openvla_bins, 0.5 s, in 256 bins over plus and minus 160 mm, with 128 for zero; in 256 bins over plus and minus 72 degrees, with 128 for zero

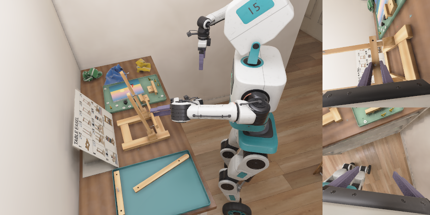R 263 -293 1455, 9 72 69, 23 -69 69, 128. L -45 29 1305, -96 17 24, 29 65 70, 27. Base. Camera 1042, -9 -72 -69

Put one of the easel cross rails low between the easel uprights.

128 128 128 128 128 128 255 124 130 129 128 128 128 0 128 128 128
